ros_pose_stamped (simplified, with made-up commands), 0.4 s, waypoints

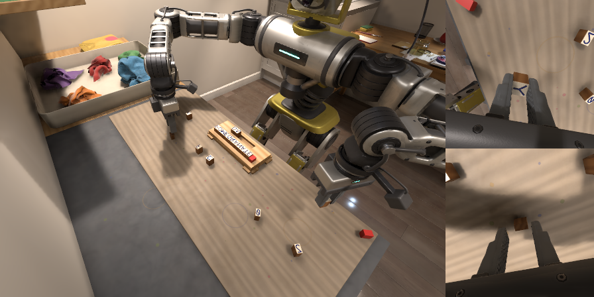R 445 -165 63, 0 0 -100, 20 98 0, 31. L 302 319 97, 0 1 -100, 91 -41 0, 19. Base. Camera 640 348 513, -43 -53 -73, -78 62 2
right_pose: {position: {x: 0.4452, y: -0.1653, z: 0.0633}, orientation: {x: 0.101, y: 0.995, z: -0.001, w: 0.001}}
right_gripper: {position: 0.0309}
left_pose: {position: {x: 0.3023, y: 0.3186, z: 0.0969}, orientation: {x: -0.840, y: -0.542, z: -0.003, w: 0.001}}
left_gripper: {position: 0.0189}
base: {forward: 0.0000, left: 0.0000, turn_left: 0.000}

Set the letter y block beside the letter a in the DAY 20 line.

left_pose: {position: {x: 0.2880, y: 0.1619, z: 0.0967}, orientation: {x: -0.776, y: -0.631, z: 0.000, w: -0.001}}
left_gripper: {position: 0.0000}
base: {forward: -0.0001, left: -0.0001, turn_left: 0.000}
